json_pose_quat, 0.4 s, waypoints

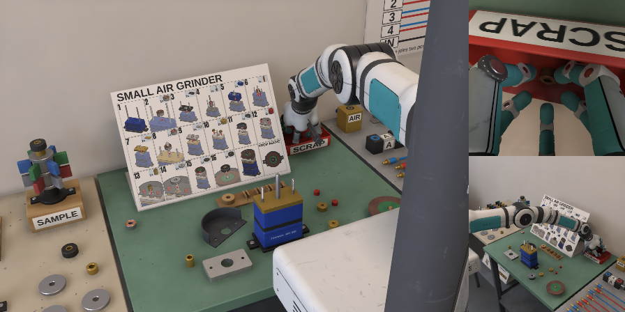R 898 -220 38, 54 -22 -81, 71 63 31, 41, tips 0 -32 146, 26 -8 147, 15 21 146, -16 22 147, -26 -8 147. Base. Camera -272 417 775, 80 -29 -53, -37 -93 -5
{"arm": {"position": [0.898, -0.220, 0.038], "rotation": [0.306, 0.430, 0.849, 0.025], "gripper": 0.041, "thumb": [0.000, -0.032, 0.146], "index": [0.026, -0.008, 0.147], "middle": [0.015, 0.021, 0.146], "ring": [-0.016, 0.022, 0.147], "little": [-0.026, -0.008, 0.147]}, "base": [0.000, 0.000, 0.000]}

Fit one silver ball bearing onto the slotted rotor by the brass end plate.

{"arm": {"position": [0.898, -0.220, 0.068], "thumb": [0.000, -0.033, 0.146], "ring": [-0.015, 0.021, 0.147], "little": [-0.025, -0.008, 0.147]}}
